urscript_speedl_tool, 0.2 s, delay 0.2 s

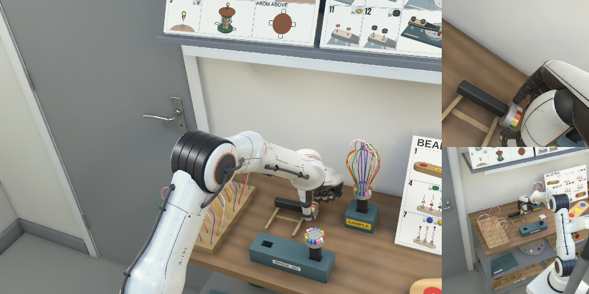R 122 1085 1176, -6 100 4, 45 0 89, 36, tips 21 27 176, 21 107 178, 9 62 105, -14 57 94, -31 56 85. Base. Camera 1098, -8 57 81, 99 14 0

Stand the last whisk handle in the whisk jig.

speedl(in_tool([0.000, 0.000, 0.000, 0.00, 0.00, 0.00]), a=5)
rq_move(188)
set_thumb([0.000, 0.000, 0.000])
set_index([0.000, 0.000, 0.000])
set_middle([0.000, 0.000, 0.000])
set_ring([0.000, 0.000, 0.000])
set_little([0.000, 0.000, 0.000])
set_base([0.000, 0.000, 0.00])
